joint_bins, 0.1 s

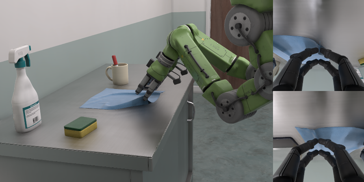R joints -40 23 39 62 147 107 53, 574 227 49, 43 39 -82, -68 73 -1, 0, tips 18 -7 147, 18 6 146, -18 7 147, -18 -7 147. L joints 7 -34 74 93 114 128 70, 474 335 48, 42 39 -82, -68 73 0, 1, tips 18 10 146, 18 -7 145, -18 -6 145, -18 6 145. Torso joints 633. Camera -566 916 400, 85 -45 -27, -48 -88 -4

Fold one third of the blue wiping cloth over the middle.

128 128 128 128 128 128 128 0 128 132 126 128 122 125 128 122 125 128 134 125 128 128 128 128 128 128 128 0 128 128 128 128 128 128 128 128 128 128 128 128 128
